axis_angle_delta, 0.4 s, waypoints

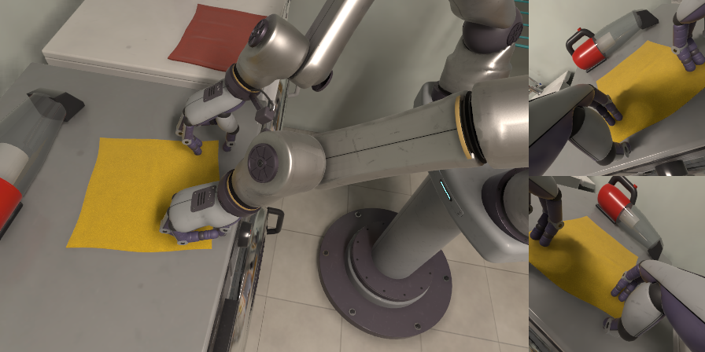R 645 5 18, -3 0 -100, 100 -6 -3, 40, tips 17 24 137, 25 80 138, 5 81 138, -11 30 88. L 658 187 17, -2 0 -100, -100 7 2, 40, tips 17 -23 137, 25 -79 138, 6 -80 138, -11 -30 89. Camera 607 453 574, -9 -55 -83, -100 8 5

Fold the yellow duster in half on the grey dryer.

right position: 1.4 -0.1 3.6; rotation: -0.10 0.52 -0.85 0.5; thumb: 0.0 0.0 0.0; index: 0.0 0.0 0.0; middle: 0.0 0.0 0.0; ring: 0.0 0.0 -0.1
left position: 1.5 -0.1 3.5; rotation: -0.13 0.99 0.11 0.3; gripper: 4.0; thumb: 0.0 0.0 0.0; index: 0.0 0.0 0.0; middle: 0.0 0.0 0.0; ring: 0.0 0.0 0.0
